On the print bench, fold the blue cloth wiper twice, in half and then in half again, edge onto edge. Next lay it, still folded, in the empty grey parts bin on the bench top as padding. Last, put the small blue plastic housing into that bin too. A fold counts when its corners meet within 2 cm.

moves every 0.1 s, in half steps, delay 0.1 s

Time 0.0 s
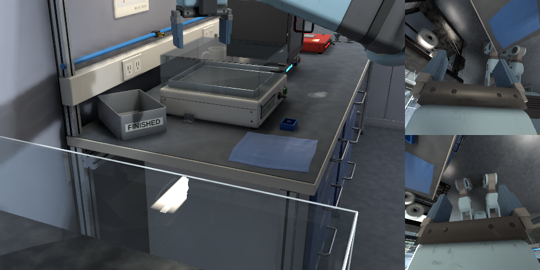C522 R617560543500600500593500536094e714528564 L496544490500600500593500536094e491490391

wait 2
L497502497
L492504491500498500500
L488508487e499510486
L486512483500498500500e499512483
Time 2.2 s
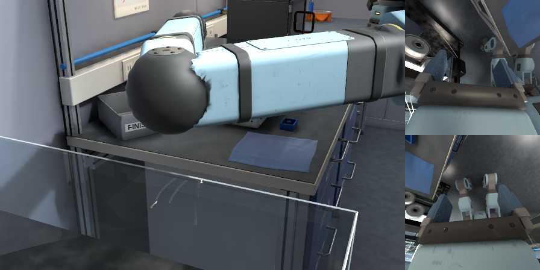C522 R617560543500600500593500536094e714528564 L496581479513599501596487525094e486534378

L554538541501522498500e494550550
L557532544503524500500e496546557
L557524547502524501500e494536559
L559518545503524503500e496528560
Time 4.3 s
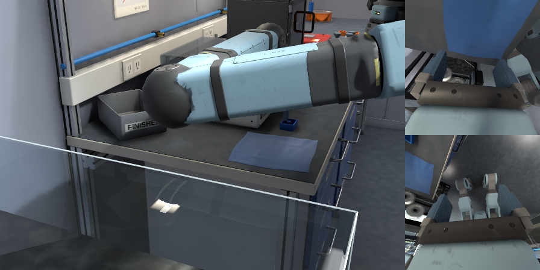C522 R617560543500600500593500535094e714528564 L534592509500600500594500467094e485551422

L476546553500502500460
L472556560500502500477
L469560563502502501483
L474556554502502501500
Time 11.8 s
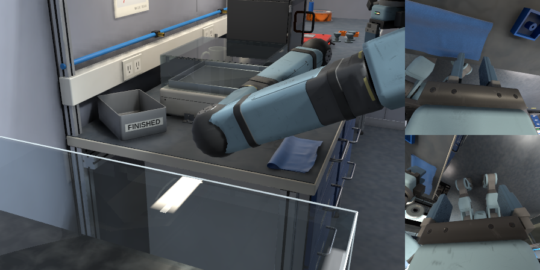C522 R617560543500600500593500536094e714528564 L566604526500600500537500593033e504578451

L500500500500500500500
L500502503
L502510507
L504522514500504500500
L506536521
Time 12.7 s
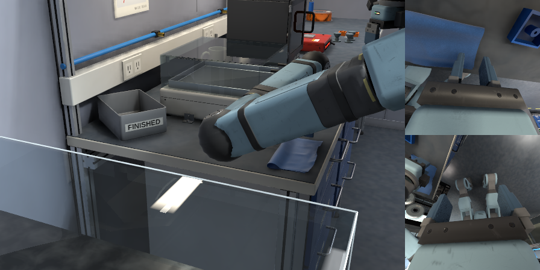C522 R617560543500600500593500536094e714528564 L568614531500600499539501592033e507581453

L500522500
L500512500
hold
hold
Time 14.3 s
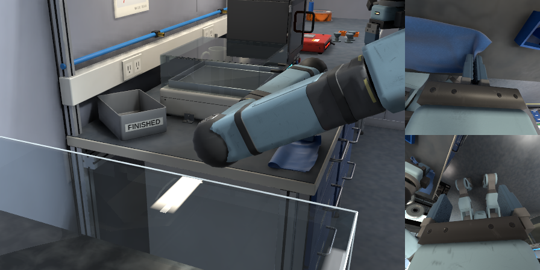C522 R617560543500600500593500536094e714528564 L566616528502600505540495592005e504581448

L484432463532500485500
L481444452530500486500
L477456441527500487500
L474470432523500488500
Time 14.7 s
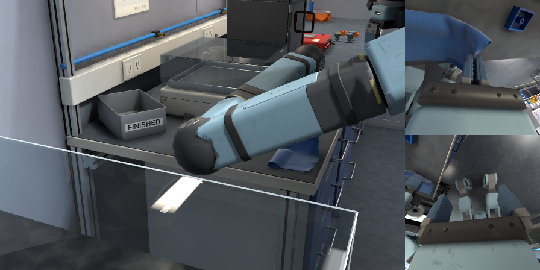C522 R617560543500600500593500536094e714528564 L563602520512595528538469587004e496576431

L472486428519500490500e465446385
L472500428517500493500
L474514432512500495500
L476528439510500495500
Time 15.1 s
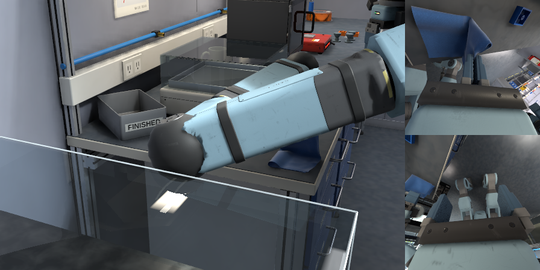C522 R617560543500600500593500536094e714528564 L557598503519588544535452580004e488565405

L500496500501500498500
hold
L498502496
R500498497 L498500496
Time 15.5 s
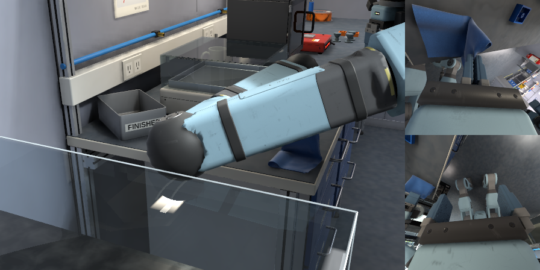C522 R617560543500600500593500536094e714528564 L557598504520587545535451580004e488564403

hold
L500500500
L503500505
L505498512
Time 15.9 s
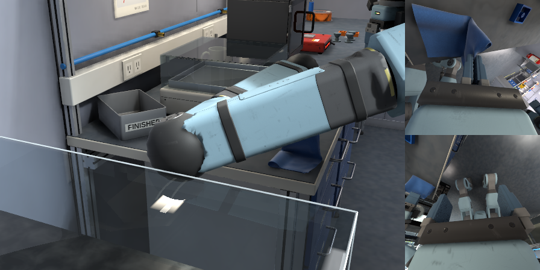C522 R617560543500600500593500535094e714528564 L558598504520587545535451580004e488564403

L507500517
hold
hold
hold
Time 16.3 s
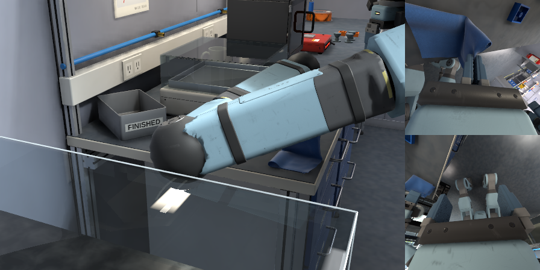C522 R617560543500600500593500536094e714528564 L559598506520587545535451580004e488567406

hold
R500500500
Le493480505
Le486462507
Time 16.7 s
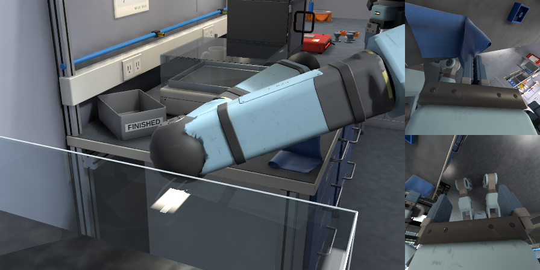C522 R617560543500600500593500535094e714528564 L559598506520587545535451580004e488567406

Le488460508
Le488458508
Le489458509
Le489460509
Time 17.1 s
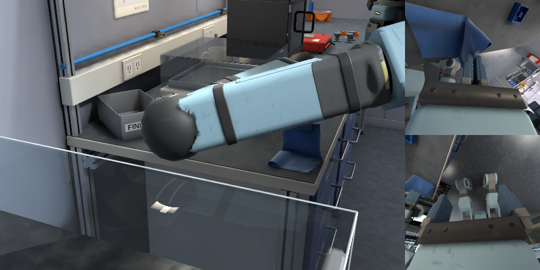C522 R617560543500600500593500535094e714528564 L559598506520587545535451580004e486558408

Le492464509
Le492462509
Le494464510
Le495468509
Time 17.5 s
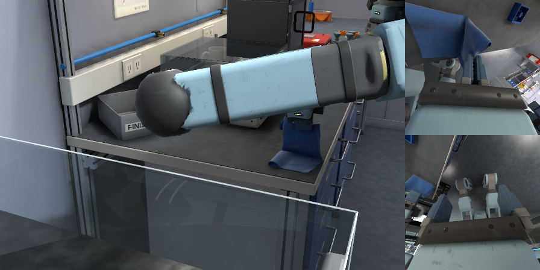C522 R617560543500600500593500536094e714528564 L559598506520587545535451580004e484549410

Le495466509
Le495466509
Le496468510
Le498468511
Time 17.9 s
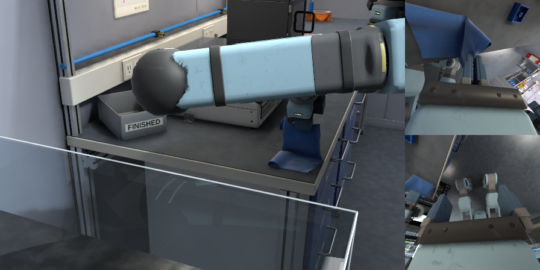C522 R617560543500600500593500536094e714528564 L559598506520587545535451580004e482542412

Le496464510
Le498464511
Le498464511
hold
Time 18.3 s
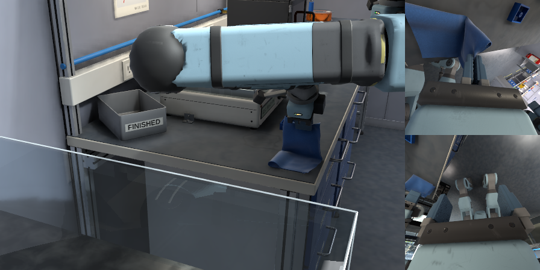C522 R617559543500600500593500536094e714528564 L559598506520587545535451580004e482534415

hold
L498500499
L492502488
L487506473
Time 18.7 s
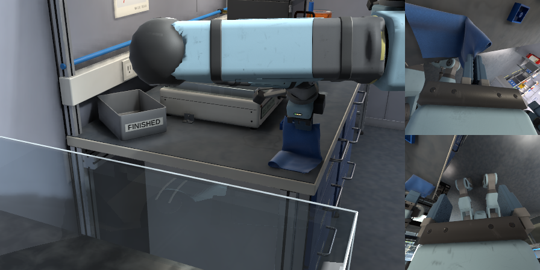C522 R617560543500600500593500536094e714528564 L558598505520587545535451580004e482532415

L480516459504500498500
L477526451
L480538453504500498500
L485544466
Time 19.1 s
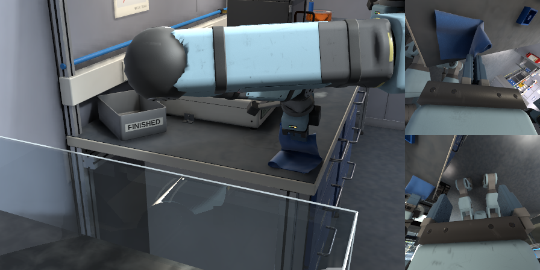C522 R617560543500600500593500535094e714528564 L554601497521586546535449579004e482533403

L490540475503500500500e503504479
L493530483
L497514492501500498500
hold
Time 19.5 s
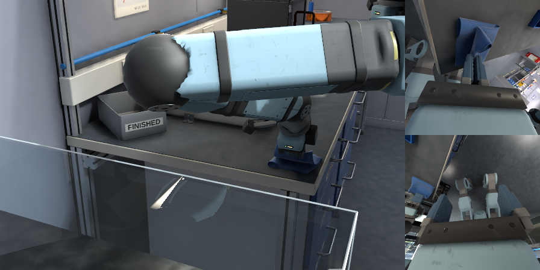C522 R617560543500600500593500536094e714528564 L552609491521585548535447578004e482534397

hold
hold
L498510499499500502500
L498520496
L498524493497500500500
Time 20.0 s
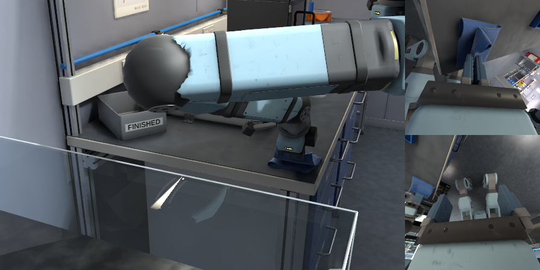C522 R617560543500600500593500536094e714528564 L552611491521585548534448578004e482535397

L500520494493500502510
L500510497482500508509
L500502500470500514520
L500500503457500519500
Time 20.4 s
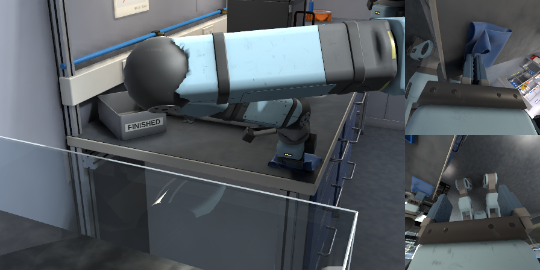C522 R617559543500600500593500535094e714528564 L551615490518589542536454581010e482536401

L499500502451498523510
L497504495453500520500e505486592
L495506485463500515500
L488504471478500510500
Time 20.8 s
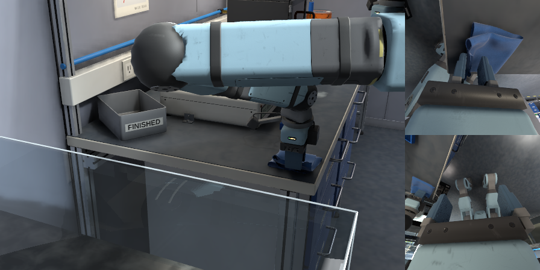C522 R617560543500600500593500536094e714528564 L551615490506599514540485591026e482533419

L483498462493500505506
L486472470500502500500
L495446488500506500504
L501448508500524500500e498476496
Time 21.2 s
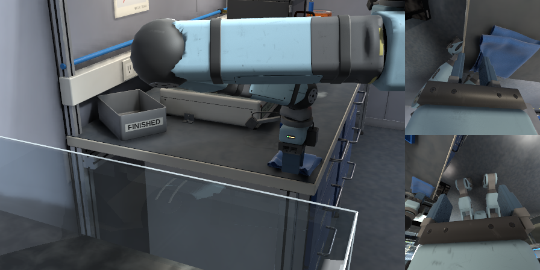C522 R617560543500600500594500535094e714528564 L548613483500600500541500591032e482532416

L502464523500544500500e501478511
L499482526500556500500e501486520
L498492524500560500500e503494521
L498496524500560500500e505492525
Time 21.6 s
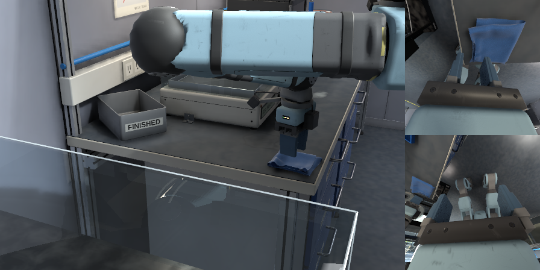C522 R617560543500600500593500536094e714528564 L548605485500600500561500579036e482528417

L499498523500558500504
L499496523500558500500
L499496523500560500506
L499496523500560500500
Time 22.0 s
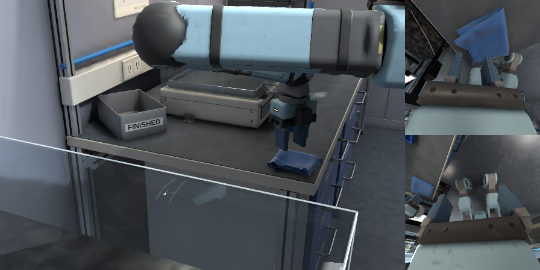C522 R617560543500600500593500536094e714528564 L548604491500600500590500543040e483526422

L498498524500560500500e503488521
L498498524500560500500
L499496523500558500500
L498496517500550500500
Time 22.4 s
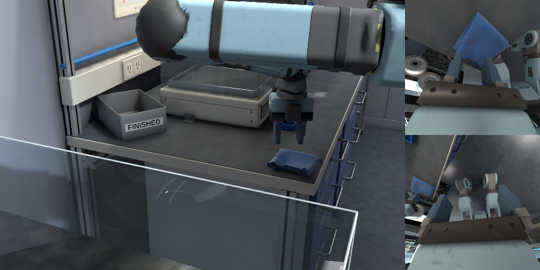C522 R617560543500600500593500536094e714528564 L547603497500600500600500492042e483525426

L498498514500538500503
L498500509500520500500
L500500503502506501500
hold
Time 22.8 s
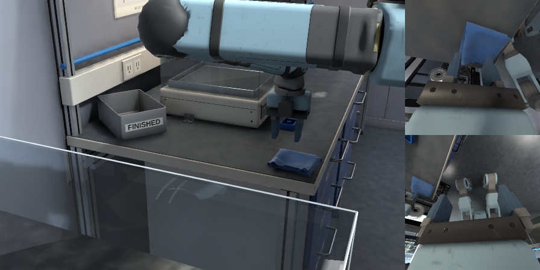C522 R617560543500600500593500536094e714528564 L547603500500600500593500464045e484524429

L500500500500500500500
L500500500
hold
hold
L501502493500482500500
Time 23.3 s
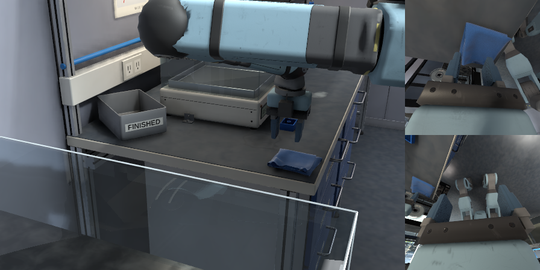C522 R617560543500600500593500536094e714528564 L547603500500600500593500463045e484524429

L502502489500464500500e500500494
L503504484500452500500e498500490
L504504480500444500497e498502487
L505506478500440500500
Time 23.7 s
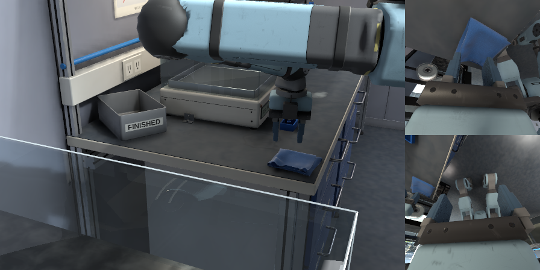C522 R617560543500600500593500536094e714528564 L548603498500600500599500486045e484525428

L504506480500440500500
L504506480500440500500
L504504480500440500500
L504504480500440500500e499502489
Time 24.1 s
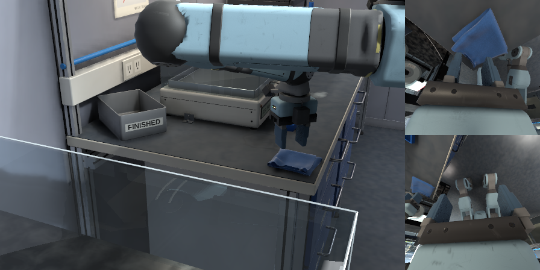C522 R617560543500600500593500536094e714528564 L548604493500600500596500527042e483527424

L504506480500440500500
L504506480500440500500
L504508480500440500500
L504518480500444500500
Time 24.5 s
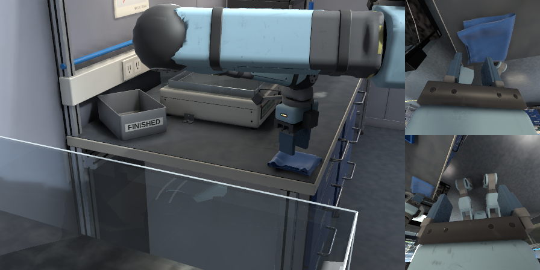C522 R617560543500600500593500536094e714528564 L549605489499600500574500568042e482528421

L503532484500454500500
L502538491500472500500e499510504
L500536497500488500500
L500530500
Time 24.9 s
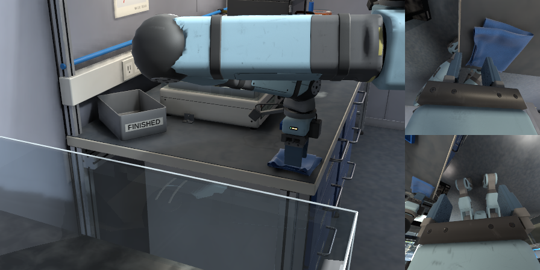C522 R617560543500600500593500536094e714528564 L550612485499600500541500591042e482531420

L501526498
L501514498
hold
hold
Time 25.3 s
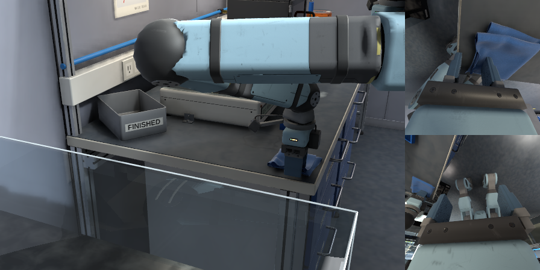C522 R617560543500600500593500536094e714528564 L550617485499600500540500592042e483533422

L500500503500500500489
L500500506500500500480
L502500507
L502500504500500500490
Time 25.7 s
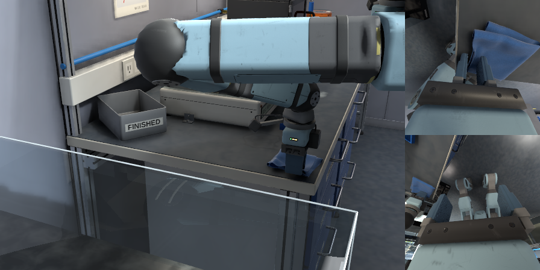C522 R617560543500600500593500536094e714528564 L551617486499600500540500592022e483533422

L502500504
L503500505500500500494
L503500505500500500494
L502500504
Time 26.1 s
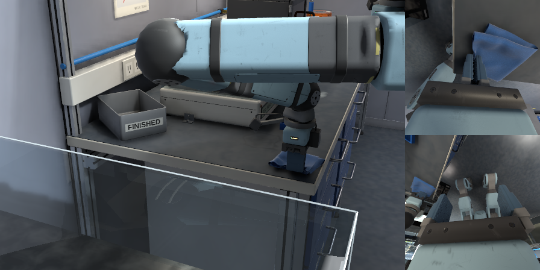C522 R617560543500600500593500536094e714528564 L551617487499600500540500592004e483533424

L502502504
L502500504501500498500
L502486507508500497500
L504472514514500493500
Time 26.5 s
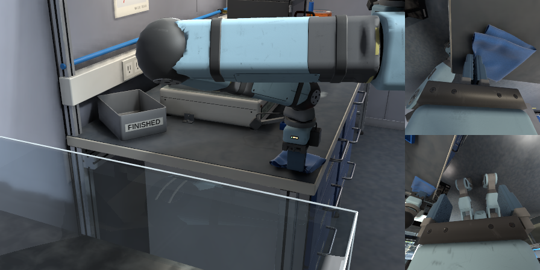C522 R617560543500600500593500536094e714528564 L551617488500600501540499592004e483533424

L512458526519500490500
L517448541521500491500e498482496
L521450555517500493500
L526458565510500495500
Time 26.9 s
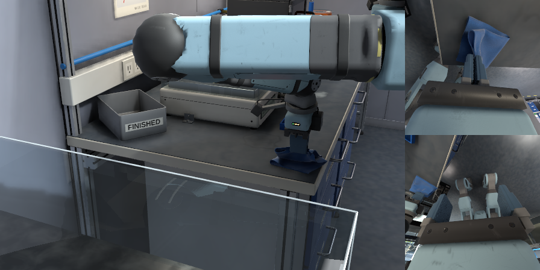C522 R617559543500600500593500535094e714528564 L554607495506599515539484590004e482531421

L528474569500500500500
L526486570495500503500
L526502565492500503500
L523514556490500505500e529496583
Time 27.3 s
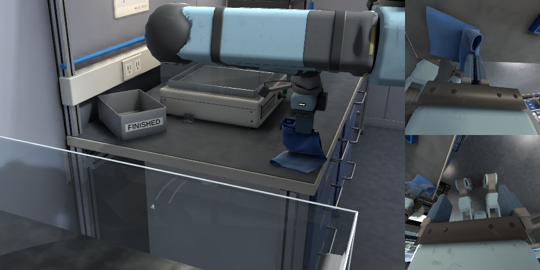C522 R617560543500600500593500536094e714528564 L560602510506599514539484591004e485529436

L517516544492500503500
L514514530495500503500
L507508514496500502500
hold
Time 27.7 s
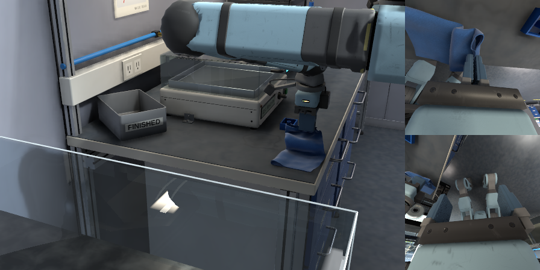C522 R617560543500600500593500535094e714528564 L564605519503600508540491591004e491529451

hold
hold
hold
L505510512497500503500
L512518523493500505500
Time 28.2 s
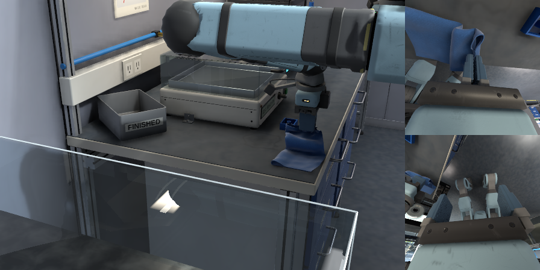C522 R617560543500600500593500535094e714528564 L564605519504600508540491591004e491529452

L517524533488500505500
L518528537486500507500
L518528534488500505500
L516526530488500505500
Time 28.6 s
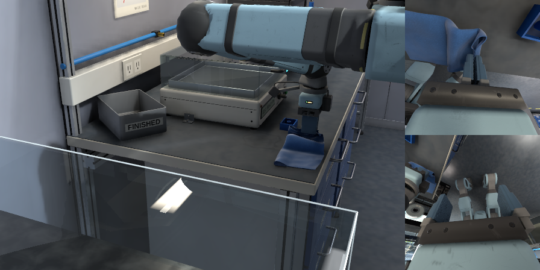C522 R617560543500600500593500536094e714528564 L568611527499600498540502592004e497531463

L512522526489500504500e530504542
L509518521492500503500
L506510511
L502504504499502502500
